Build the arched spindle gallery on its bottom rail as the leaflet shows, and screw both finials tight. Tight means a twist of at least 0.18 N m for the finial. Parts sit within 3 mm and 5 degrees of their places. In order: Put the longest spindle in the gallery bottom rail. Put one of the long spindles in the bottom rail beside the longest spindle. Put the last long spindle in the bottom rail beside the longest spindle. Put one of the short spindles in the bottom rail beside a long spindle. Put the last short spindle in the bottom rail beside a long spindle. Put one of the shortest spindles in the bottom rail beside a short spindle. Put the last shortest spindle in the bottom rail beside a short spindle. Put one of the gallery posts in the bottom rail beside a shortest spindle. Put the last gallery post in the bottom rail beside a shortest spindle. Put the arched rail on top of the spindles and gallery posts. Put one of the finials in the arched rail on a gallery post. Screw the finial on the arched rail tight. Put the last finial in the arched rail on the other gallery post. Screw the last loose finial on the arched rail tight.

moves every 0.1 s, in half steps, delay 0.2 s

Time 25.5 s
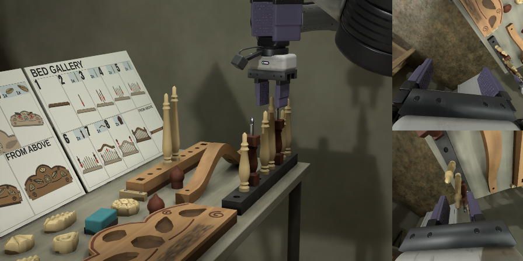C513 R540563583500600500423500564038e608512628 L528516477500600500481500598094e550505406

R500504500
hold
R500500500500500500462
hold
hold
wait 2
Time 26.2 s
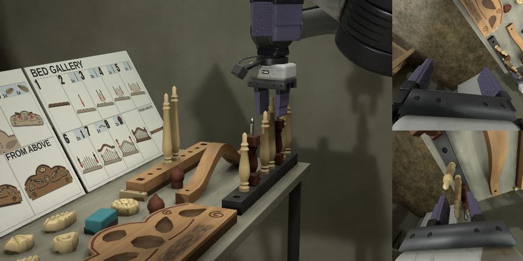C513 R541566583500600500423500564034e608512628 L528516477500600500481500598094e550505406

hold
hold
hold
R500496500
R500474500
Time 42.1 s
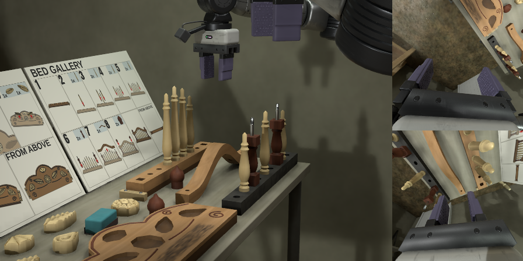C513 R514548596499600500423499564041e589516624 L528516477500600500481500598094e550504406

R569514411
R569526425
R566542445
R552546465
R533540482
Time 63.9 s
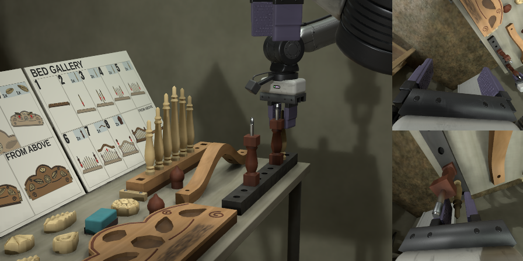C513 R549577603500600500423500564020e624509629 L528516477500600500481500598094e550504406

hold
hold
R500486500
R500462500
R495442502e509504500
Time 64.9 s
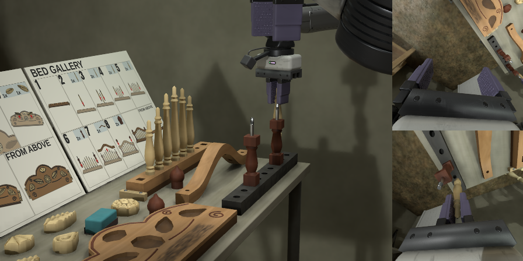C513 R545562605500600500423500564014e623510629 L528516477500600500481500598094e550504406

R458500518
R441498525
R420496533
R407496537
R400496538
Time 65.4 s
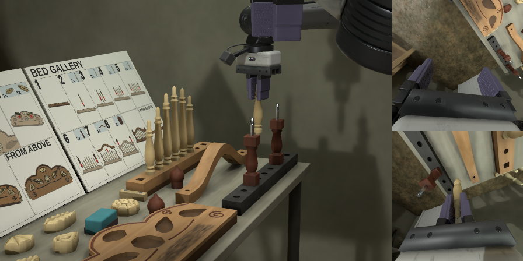C513 R531561611501600500423501564014e610512628 L528516477500600500481500598094e550504406

R397496539
R401496539
R411498537
R431506529
R455520520
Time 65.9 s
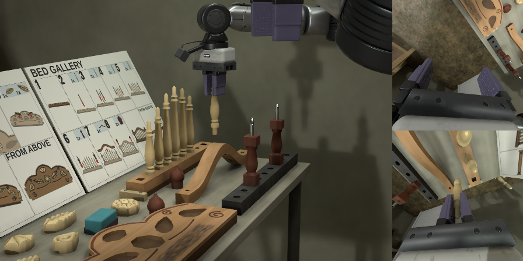C513 R505560622501600500423501564014e586518623 L528516477500600500481500598094e550504406

R477530511
R493534505
R499526502
hold
hold
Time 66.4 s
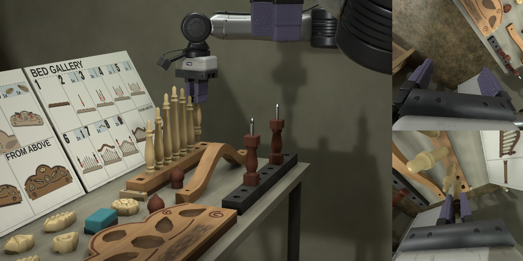C513 R499567624500600500423500564014e580520620 L528516477500600500481500598094e550504406

hold
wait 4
R498502499
R497506501
R497510501
R500514500
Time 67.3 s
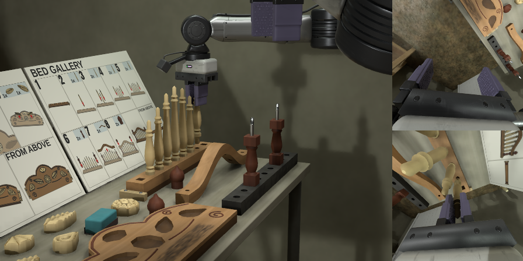C513 R499567624500600500423500564014e580521620 L528516477500600500481500598094e550504406

R500518500
R500520500
R500522500
R500522500
R500518500
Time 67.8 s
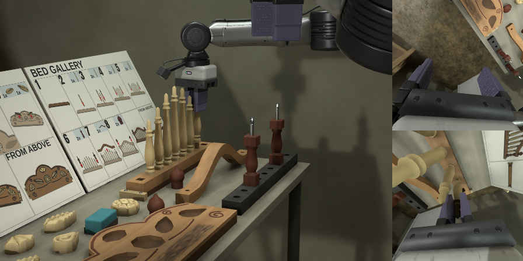C513 R499572625500600500423500564014e580522620 L528516477500600500481500598094e550504406

R500514500
R500508500
R500504500
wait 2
R500504500499500502522
hold
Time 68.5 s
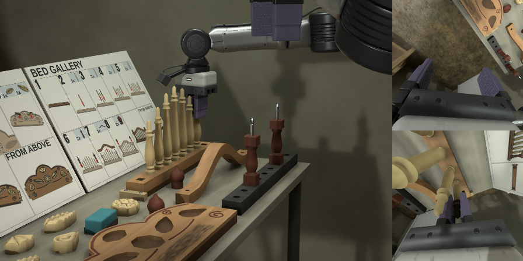C513 R499575625500600500423500564014e580522620 L528516477500600500481500598094e550504406

hold
hold
hold
hold
hold
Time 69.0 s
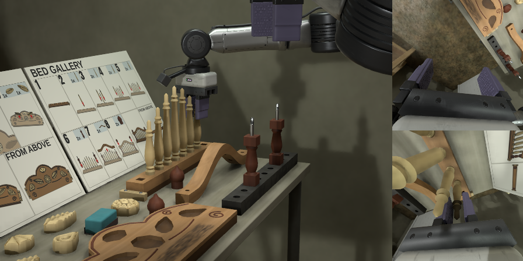C513 R499576625500600500423500564032e580522620 L528516477500600500481500598094e550504406

hold
R501486498
R500460500
R505432498
R517414493
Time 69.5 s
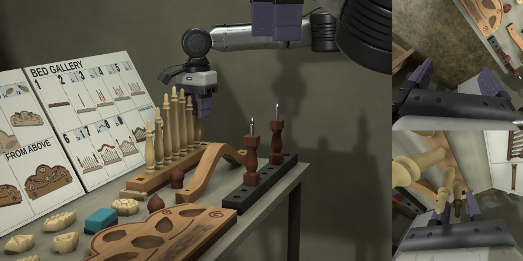C513 R499572624500600500423500564036e580522620 L528516477500600500481500598094e550504406

R535410483501498498500
R553416472501496498500
R569438458500492500510
R582462444498486499500
R588482436498480499500
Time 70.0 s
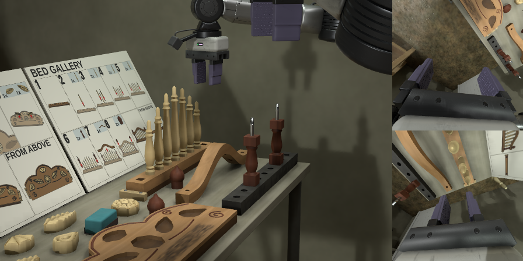C513 R509550618499600501421499561036e590516624 L528515477500600500481500598094e550504406

R588494431498478499500e569490518
R587504431499478497500e565494513
R587512433499480497500e562496510
R584524441498484499500
R575540454498490499500
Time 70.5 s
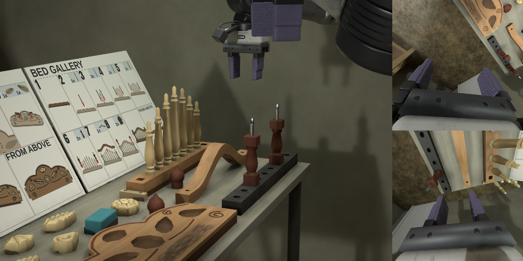C513 R532549601500600501411499546046e608513628 L528515477500600500481500598094e550504406

R558544468
R533538482
R512526493
R505512498
hold
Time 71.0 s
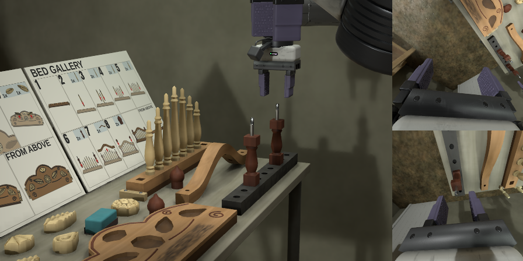C513 R545558593500600500409500542046e618512629 L528516477500600500481500598094e550504406

hold
hold
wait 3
R498524499
R498548499
R500560500
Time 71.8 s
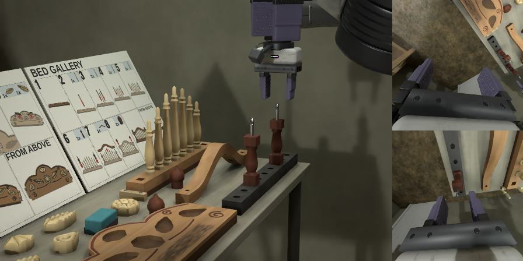C513 R545559593500600500409500542046e618511629 L528516477500600500481500598094e550504406

R500560500
R500550500
R498536499
R500520500
R500508500
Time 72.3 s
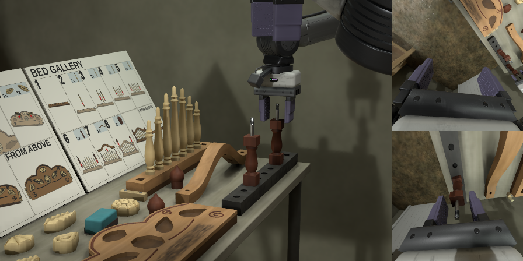C513 R545573593500600500409500542046e616511629 L528516477500600500481500598094e550504406

hold
R501500498500500500460
R501498498500500500460
R500498500500500500460
hold
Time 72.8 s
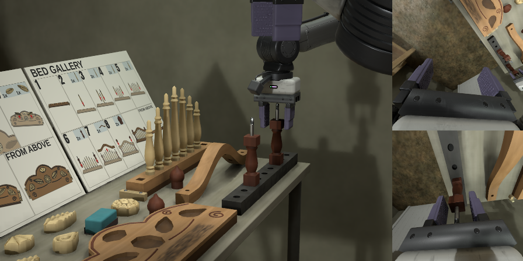C513 R545575593500600500409500542046e616511629 L528516477500600500481500598094e550504406

hold
R500500500500500500463
hold
hold
R500496500
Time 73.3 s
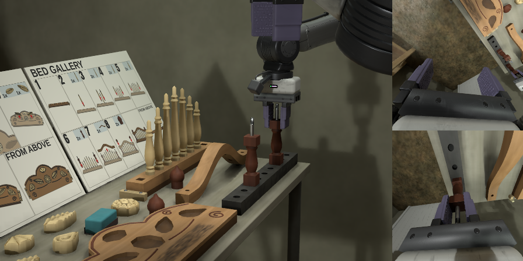C513 R545575593500600500409500542026e616511629 L528516477500600500481500598094e550504406

R500476500e506506501
R500452500
R495430502
R491422505
R478432509
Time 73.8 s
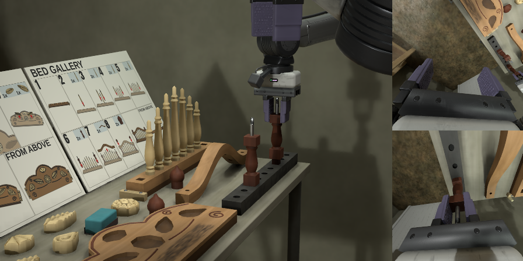C513 R545568593500600500409500542026e617512629 L528516477500600500481500598094e550504406

R469454514
R469476514
R473492514
R468500520
R457502535
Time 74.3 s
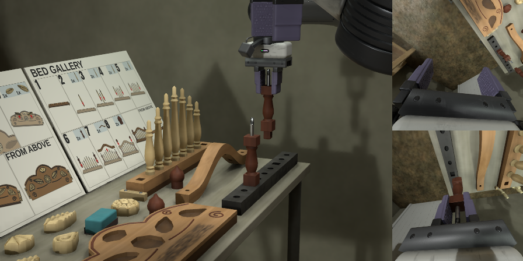C513 R538555596500600500409500542026e613512629 L528516477500600500481500598094e550504406

R446504556
R442506574
R441506585
R442506589
R437508590
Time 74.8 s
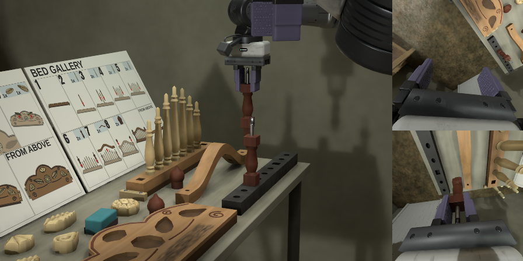C513 R527556608500600499409501542026e606513628 L528516477500600500481500598094e550504406

R435508584
R432508567
R434510550
R450518529
R470528517
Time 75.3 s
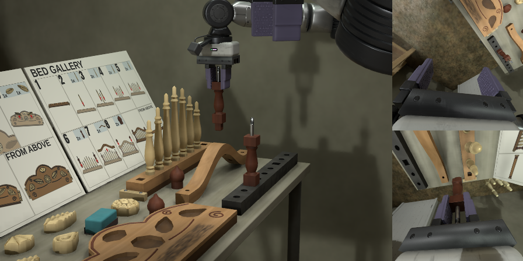C513 R509558631501600499409501542026e588518624 L528516477500600500481500598094e550504406

R488532507
R495530502
hold
R500506500
hold
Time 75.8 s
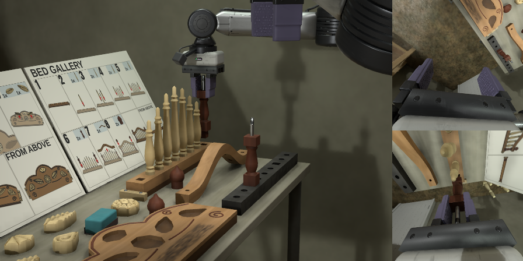C513 R503565634500600500409500542026e583520622 L528516477500600500481500598094e550504406

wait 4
R500502500
R498504499
R498508499
R500512500
R500516500
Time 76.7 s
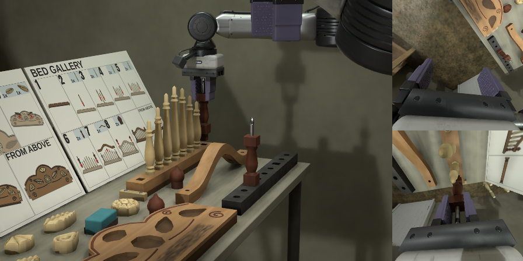C513 R503566634500600500409500542026e583520622 L528516477500600500481500598094e550504406

R500520500
R500522500e501496503
R500520500
R500516500
R500516500
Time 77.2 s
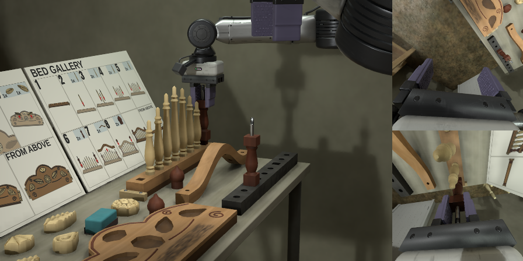C513 R503571634500600500409500542026e583520622 L528515477500600500481500598094e550504406

R500510500
hold
hold
R500502500500498500520
hold
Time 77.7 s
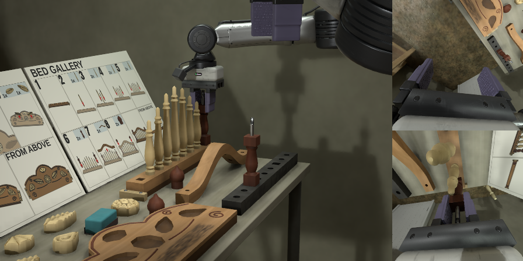C513 R503573634500600500409500542026e583520622 L528516477500600500481500598094e550504406

hold
hold
R500500500
hold
R500486500
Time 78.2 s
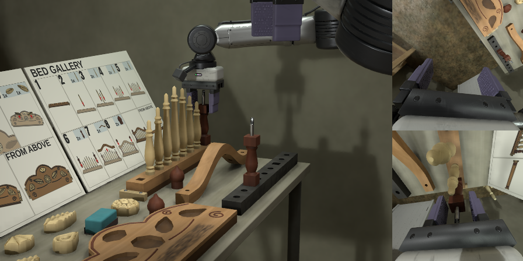C513 R503573634500600500409500541046e583520622 L528516477500600500481500598094e550504406

R500462500
R503434499
R511414496
R526412483
R542424463
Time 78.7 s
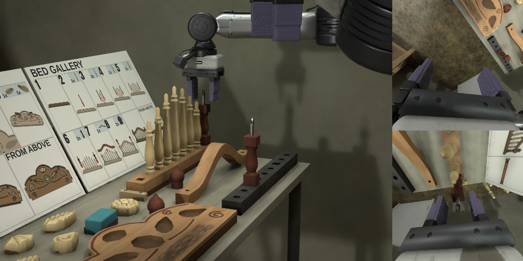C513 R504561634500600500409500541046e585518622 L528515477500600500481500598094e550504406

R547446438
R537470414
R523488398
R513498391
R509500389
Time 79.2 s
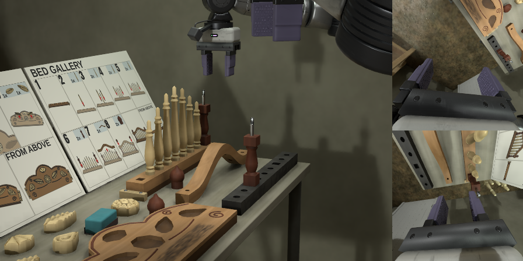C513 R513548616500600500409500541046e593515625 L528516477500600500481500598094e550504406

R509502389
R511502390
R511502390
R509502389
R509502389e451500481 Le501500498
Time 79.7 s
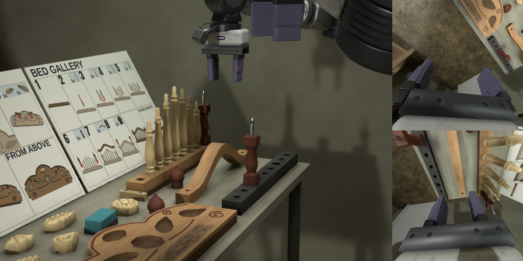C513 R516548587500600500409500541046e587516623 L528516477500600500481500598094e550504406

R514506392500500500500
R522510395
R533524409
R544538437
R544542464
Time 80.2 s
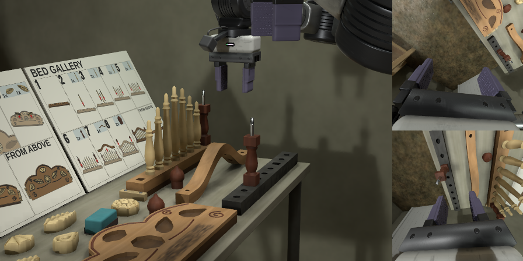C513 R521550559500600501409499541046e575518618 L528516477500600500481500598094e550504406

R529536485
R513526495
hold
hold
hold
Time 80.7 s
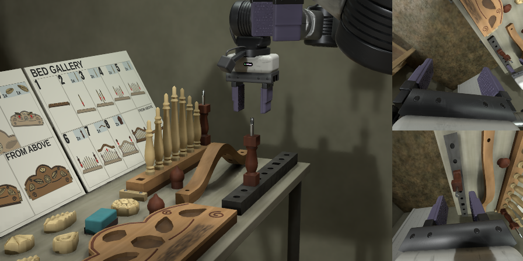C513 R527558554500600500409500541046e577519619 L528516477500600500481500598094e550504406

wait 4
R501524498
R501548498
R501560498
R500560500
R498552499
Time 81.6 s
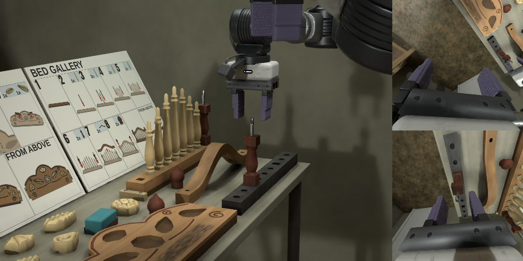C513 R527565554500600500409500541046e577521619 L528516477500600500481500598094e550504406

R498538499
R500520500
R500506500
hold
R500500500500502500460
